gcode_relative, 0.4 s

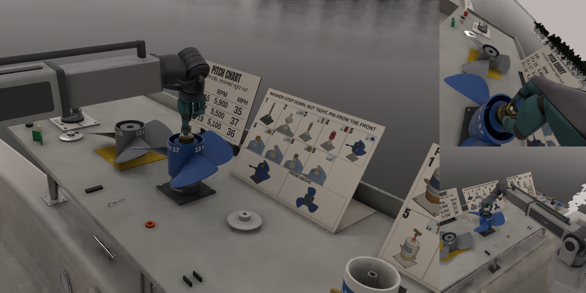R 746 -192 1022, -1 0 -100, 81 58 -1, 10, tips 15 27 121, 16 67 123, 6 36 86, -9 31 78, -18 32 69. Base. Camera -207 -883 1470, 79 48 -39, 53 -85 4

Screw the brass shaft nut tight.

G91 G1 X0.1 Y0.4 Z-0.4 A-0.2 B-0.1 C-46.9 S0.0
M100 (thumb) 1.7 13.7 -5.7
M100 (index) 2.7 -16.3 -6.5
M100 (middle) 0.6 -2.4 -4.7
M100 (ring) 0.1 -1.3 -4.0
M100 (little) 1.5 -1.0 -5.9
